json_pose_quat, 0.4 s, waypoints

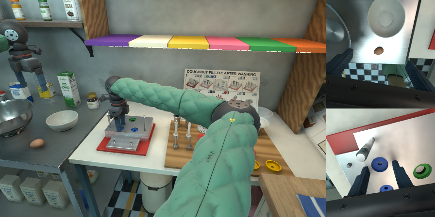R 784 121 69, 0 0 -100, 98 19 -1, 48. L 674 459 270, 0 0 -100, 0 -100 0, 110. Base. Camera 202 -290 551, 83 28 -49, 32 -95 1
{"right": {"position": [0.784, 0.121, 0.069], "rotation": [0.001, -0.636, -0.771, 0.002], "gripper": 0.048}, "left": {"position": [0.674, 0.459, 0.270], "rotation": [0.000, -1.000, 0.000, 0.001], "gripper": 0.110}, "base": [0.000, 0.000, 0.000]}

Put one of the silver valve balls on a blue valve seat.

{"right": {"position": [0.784, 0.121, 0.079], "rotation": [0.000, -0.641, -0.768, -0.002], "gripper": 0.043}}
